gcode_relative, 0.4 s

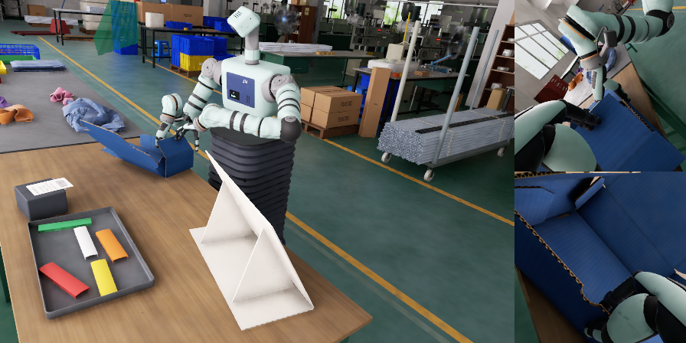R 426 -111 842, -22 -5 -97, 95 22 -23, 0, tips 13 32 104, 18 41 105, 2 42 103. L 437 64 924, 5 -21 -98, -21 95 -21, 81, tips 12 11 103, 18 -87 105, 4 -91 105. Base. Camera 1300 1231 1462, -68 -61 -40, -70 71 10

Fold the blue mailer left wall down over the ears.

T2 G91 G1 X0.4 Y-1.2 Z-1.1 A0.3 B0.3 C0.0 S80.6
